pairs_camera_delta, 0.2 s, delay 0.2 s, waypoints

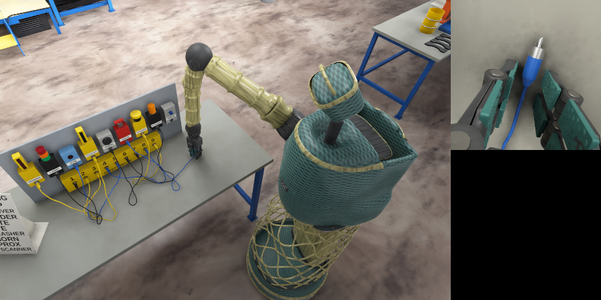R -180 22 1832, -1 64 76, 83 43 -35, 30. Base. Camera 1433, 1 -65 -76

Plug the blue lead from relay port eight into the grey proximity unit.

position x=+0 y=+0 z=+1 rotation rx=+0.0 ry=+0.3 rz=+0.4 grip=-30 | base forward=+0 left=+0 turn_left=+0.0
